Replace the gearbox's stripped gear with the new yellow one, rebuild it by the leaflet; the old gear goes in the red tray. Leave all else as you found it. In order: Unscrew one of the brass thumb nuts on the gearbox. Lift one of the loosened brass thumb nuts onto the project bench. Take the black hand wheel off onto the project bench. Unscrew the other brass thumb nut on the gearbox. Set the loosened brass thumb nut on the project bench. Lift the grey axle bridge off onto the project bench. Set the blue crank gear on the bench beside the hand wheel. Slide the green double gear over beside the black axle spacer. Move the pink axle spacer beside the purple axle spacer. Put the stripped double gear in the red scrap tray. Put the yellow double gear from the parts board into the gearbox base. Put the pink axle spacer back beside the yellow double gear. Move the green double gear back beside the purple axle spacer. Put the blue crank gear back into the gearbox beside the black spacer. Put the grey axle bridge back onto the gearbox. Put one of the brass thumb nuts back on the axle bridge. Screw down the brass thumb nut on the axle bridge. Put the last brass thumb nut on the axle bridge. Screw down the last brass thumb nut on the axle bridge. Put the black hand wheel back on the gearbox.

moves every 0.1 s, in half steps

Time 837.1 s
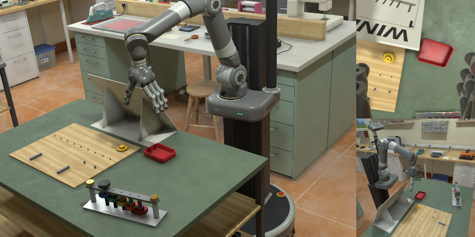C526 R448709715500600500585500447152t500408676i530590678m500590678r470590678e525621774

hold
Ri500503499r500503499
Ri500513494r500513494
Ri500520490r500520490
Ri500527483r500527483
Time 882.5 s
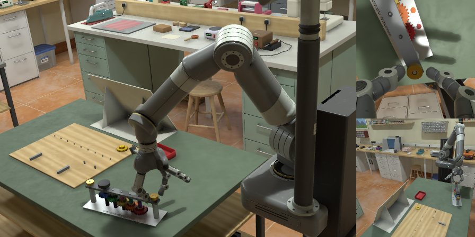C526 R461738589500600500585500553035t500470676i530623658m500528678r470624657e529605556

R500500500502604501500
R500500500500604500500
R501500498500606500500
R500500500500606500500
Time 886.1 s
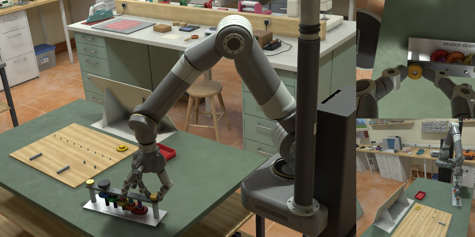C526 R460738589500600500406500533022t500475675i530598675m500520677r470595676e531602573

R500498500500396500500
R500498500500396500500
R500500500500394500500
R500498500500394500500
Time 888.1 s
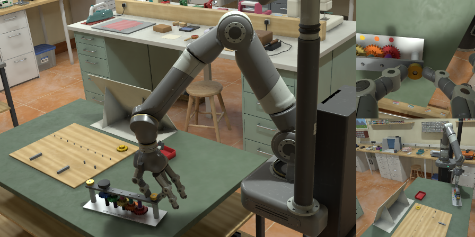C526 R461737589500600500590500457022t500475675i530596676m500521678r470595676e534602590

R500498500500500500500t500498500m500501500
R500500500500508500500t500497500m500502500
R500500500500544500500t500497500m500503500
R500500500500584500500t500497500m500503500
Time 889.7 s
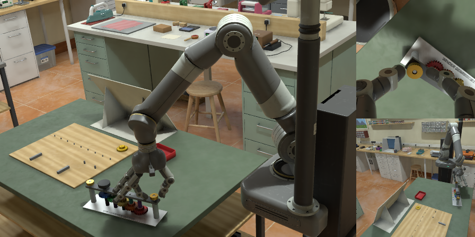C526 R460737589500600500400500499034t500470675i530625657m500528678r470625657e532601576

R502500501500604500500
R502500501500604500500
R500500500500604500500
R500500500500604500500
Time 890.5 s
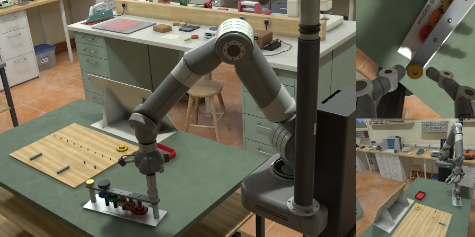C526 R461737589500600500505500600034t500470675i530624657m500528678r470625657e531603565

R502500501500604500500
R500500500500604500500
R501500498500604500500
R500500500500604500500
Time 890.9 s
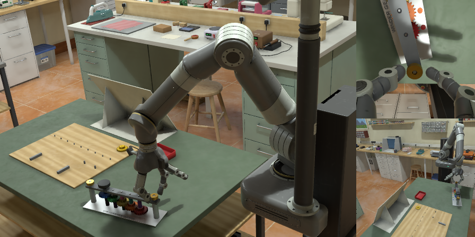C526 R461737589500600500576500565034t500470675i530624657m500528678r470625657e530604559

R501500498500604500500e494514456
R501500498502602501500
R501500498502604501500
R500500500500604500500
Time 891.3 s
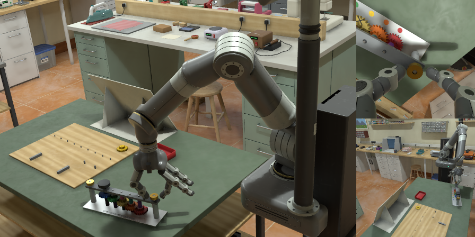C526 R461737589500600500599500490034t500470675i530624657m500528678r470625657e528608549

R500500500500604500500
R500500500500596500500
R501500498500558500500
R500500500500518500500
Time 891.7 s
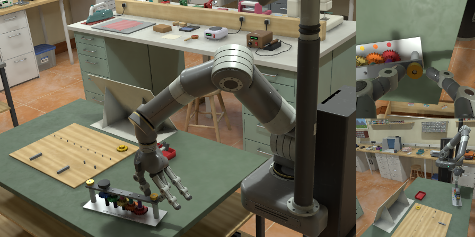C526 R461737588500600500578500438034t500470675i530624657m500528678r470625657e526612540

hold
hold
Rt500503501m500496500e496504492
R500502500t500504501m500495500
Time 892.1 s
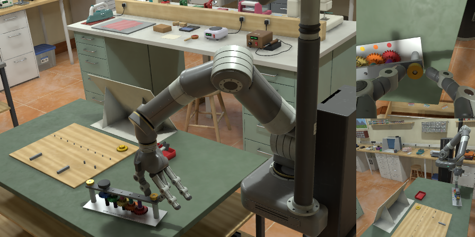C526 R461737588500600500579500438031t500471676i530624657m500526678r470625657e526613539

Rt500504500m500495500e496510486
Rt500506500m500495500
Rt500506500m500495500e499506491
Rt500501500m500499500
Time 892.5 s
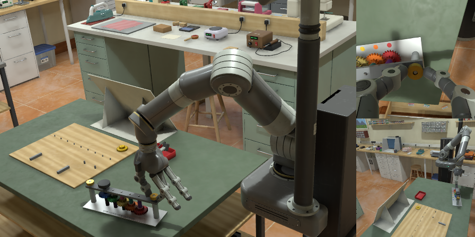C526 R461737589500600500579500438024t500475677i530624657m500522679r470625657e525615537

Rt500506498i500499501m500491497r500498501
R502500501500494500500t500511495i500495504m500483493r500494505
R502500501500456500500t500515494i500491508m500478491r500493506
R502500501500414500500r500492506
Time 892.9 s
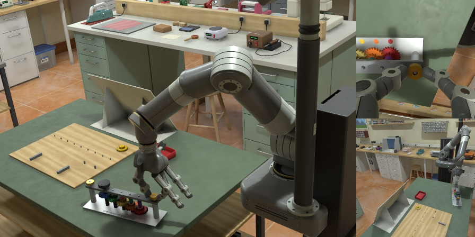C526 R461738589500600500591500458021t500476676i530618663m500521678r470619662e526613539

R501498503500400500500t500515495i500492506m500478492r500492506e514464562
R501498503500400500500i500492506r500492506
R501498503500398500500i500492505r500492505
R502498501500396500500i500493505r500492505
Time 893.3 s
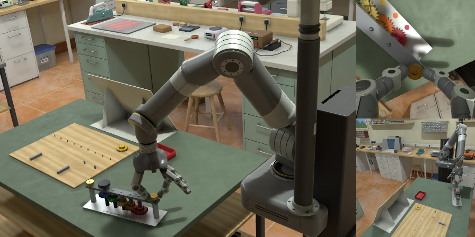C526 R461738589500600500593500536021t500476676i530608670m500520678r470608669e528607551

R499498502500396500500r500492505
R499498502500396500500i500496502r500492505
R499498502500396500500i500501499r500493504
R499498502500396500500i500501499r500496502
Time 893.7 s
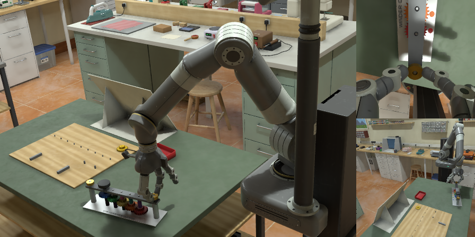C526 R461738589500600500538500592021t500476676i530606671m500520678r470600675e530604560

R499498502500396500500i500497501r500498501
R500498500500394500500
R500498500498396499500i500495502r500498501
R499498502498396499500i500495503m500479491
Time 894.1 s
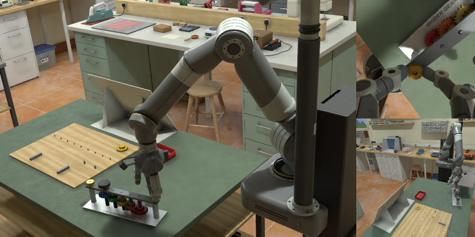C526 R460737589500600500459500591021t500476676i530601674m500520678r470598675e531602567

R500498500500396500500i500494503
R500498500500396500500
R500498500500396500500
R500498500500396500500e503498516
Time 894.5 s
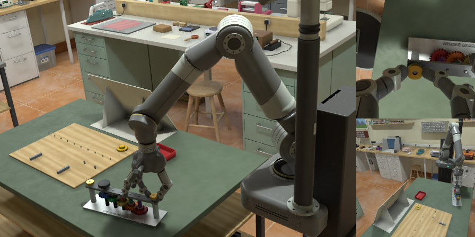C526 R460737589500600500406500533021t500476676i530596676m500520678r470597676e532602573

R500498500500394500500
R500498500500396500500
R500498500500396500500
R500498500501394498500
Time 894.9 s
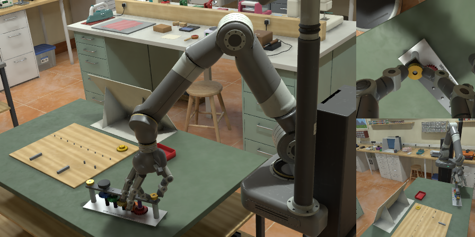C526 R460737589499600500411500454021t500476676i530596676m500520678r470597676e533601577

R500498500501394498500
R500498500500396500500
R502498501500396500500
R502498501500396500500
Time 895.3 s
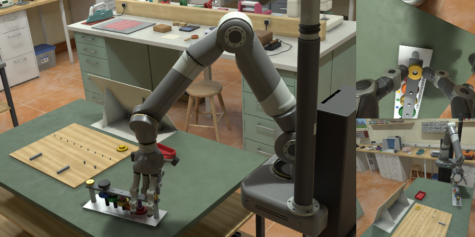C526 R460737588500600500472500404021t500476676i530596676m500520678r470597676e533601582

R500498500500396500500
R500498500500396500500e502500513
R502498501500396500500
R502498501500394500500
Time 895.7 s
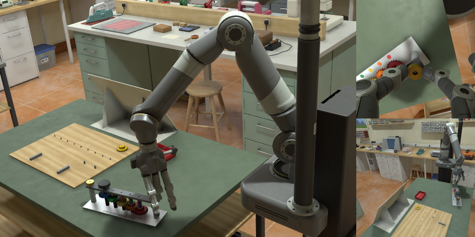C526 R461737588500600500551500414021t500476676i530596676m500520678r470597676e534601586

R502500501501394498500
R502500501500402500500
R500498500500436500500
R500496500
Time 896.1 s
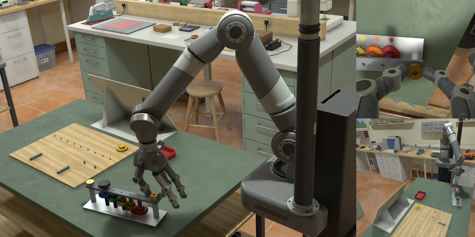C526 R461737589500600500590500457021t500476676i530596676m500520678r470597676e534602590

R500498500500498500500
R500498500
hold
hold
R500486500
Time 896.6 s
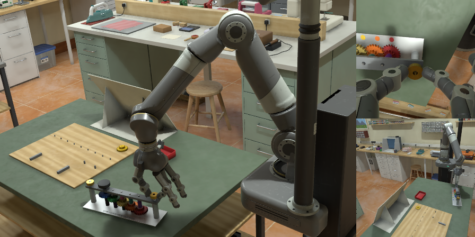C526 R461736589500600500590500456021t500476676i530596676m500520678r470597676e534601590

R501474503500502500500
R514470515500518500500
R527474533500538500500
R540484555500560500500
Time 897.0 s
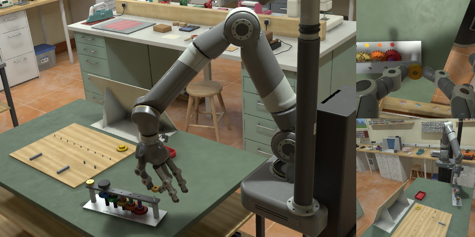C526 R464731592500600500583500444021t500476676i530596676m500520678r470597676e540599589

R550496569500574500500
R550516569500576500500
R544534560500570500500
R531544543501550498500
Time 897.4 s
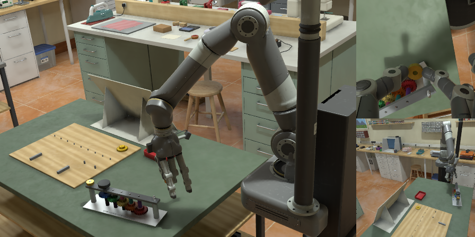C526 R474734607499600500540500408021t500476676i530596676m500520678r470597676e545597590

R520548526501528498500
R512552515500514500500
R507552509500510500500e467516510
R504552506
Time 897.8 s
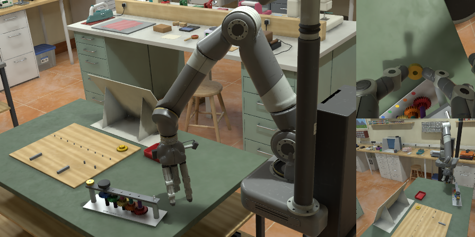C526 R477745611500600500524500403021t500476676i530596676m500520678r470597676e538600593

R501550503502504501500
R501546503
R502538501
R502522501
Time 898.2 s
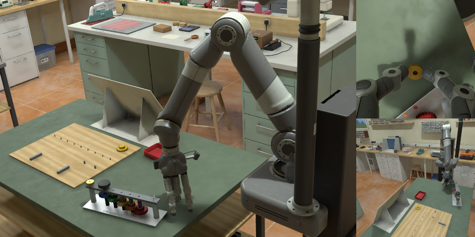C526 R477756611500600500522500403021t500476676i530596676m500520678r470597676e531605596

hold
R500498500
hold
hold
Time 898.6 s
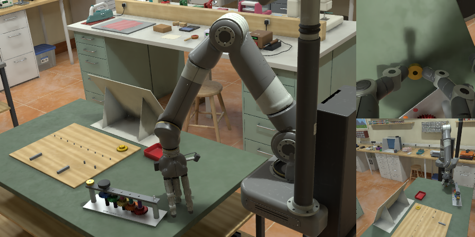C526 R477757611500600500523500403021t500476676i530596676m500520678r470597676e530605596

R500504500498500499500
R500510500
R500514500498500499500
R500512500
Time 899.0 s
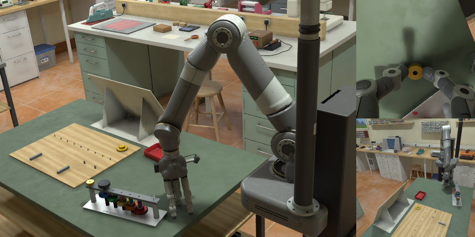C526 R478759611501600499523499403021t500476676i530596676m500520678r470597676e529606598

R500506500
hold
hold
R500500500t500507497m500489496
Rt500501500m500499500
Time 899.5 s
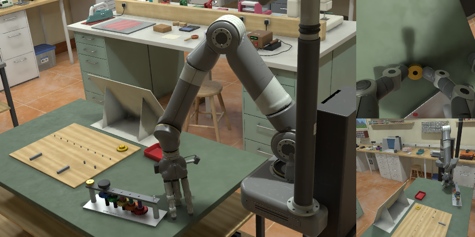C526 R477759611500600499523499403022t500476676i530596676m500521678r470597676e528607598

Rt500498500m500501500
Rt500497500m500502500
Rt500496500m500503499
Rt500492500i500508496m500508499r500508496
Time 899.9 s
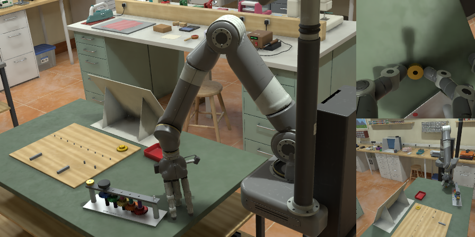C526 R477759611500600499523499403028t500473676i530596676m500524678r470597676e528607598

Rt500483500i500517491m500516500r500516491
Rt500479499i500517490m500519500r500520487
Rt500484500i500514490r500516489
Rt500493500i500510493r500509492
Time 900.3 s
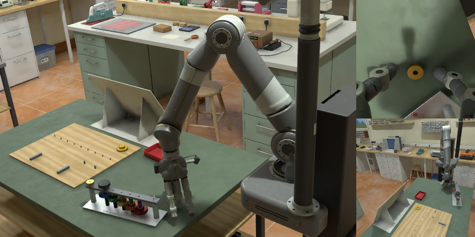C526 R477759611500600499523499403066t500454676i530615665m500543678r470618663e528607598

Ri500511491r500508493
hold
Rr500504497
Ri500502498
hold
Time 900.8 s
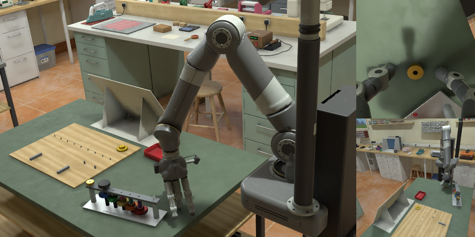C526 R477759611500600499523499403068t500453676i530624658m500544678r470625657e528607598

Ri500501499
R500488500
R500470500
R500448500500504500500
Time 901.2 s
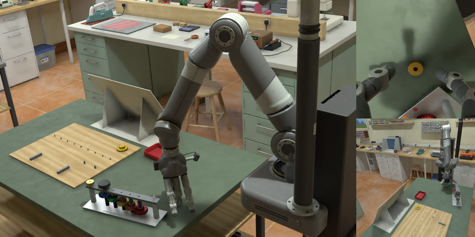C526 R477755611500600499522499403068t500453676i530624657m500544678r470625657e530605597

R496428501500508500500
R489418500498518499500
R481416500498534499500
R470426500501552498500
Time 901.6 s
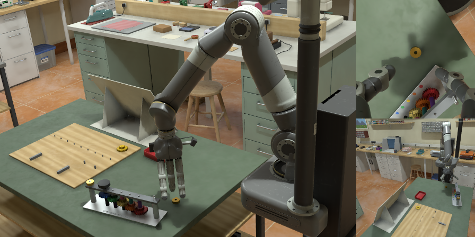C526 R474737611499600499502499400068t500453676i530624657m500544678r470625657e541599592

R458440500501572498500
R451460502500586500500
R448480503500590500500
R449494501501590498500
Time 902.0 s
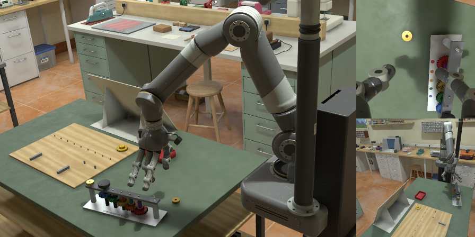C526 R463729612500600499441499419068t500453676i530624657m500544678r470625657e539599589

R449500501500588500500
R449500501500588500500e459516485
R451500502500590500500
R449500501502590501500
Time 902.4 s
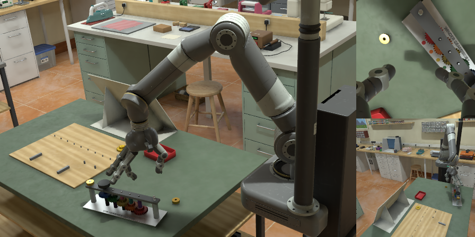C526 R452729612500600500403500476068t500453676i530624657m500544678r470625657e530603586

R449500501500588500500
R449500501499588502500
R451500502499590502500
R451500502500590500500
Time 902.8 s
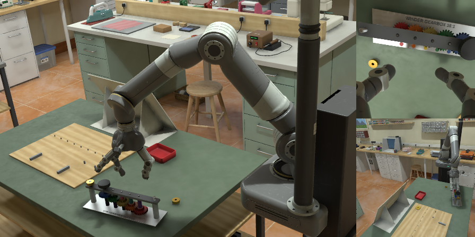C526 R441729612500600499410500544068t500453676i530624657m500544678r470625657e521608583

R449500501502588501500
R449500501502588501500
R449500499499590502500e459532471
R449500501499588502500
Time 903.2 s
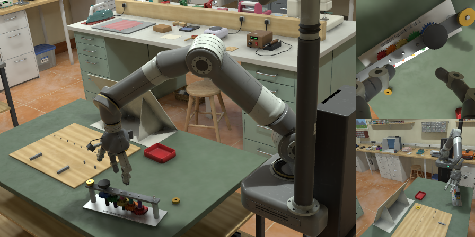C526 R429729612500600500460501591068t500453676i530624657m500544678r470625657e511615577

R449500501502588501500
R451500502502588501500
R451500502499588502500
R457500502499576502500
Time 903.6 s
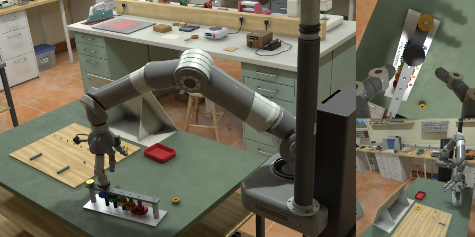C526 R418729613500600500526500597068t500453676i530624657m500544678r470625657e502624573

R468500501501556503500
R481500500501534503500
R494500500
R497500501500502500500
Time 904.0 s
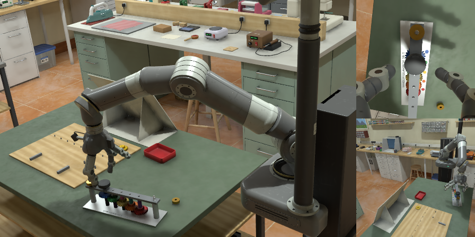C526 R415729613500600500546500589068t500453676i530624657m500544678r470625657e499629571

hold
hold
R502514501t500505500m500495500
R502530501
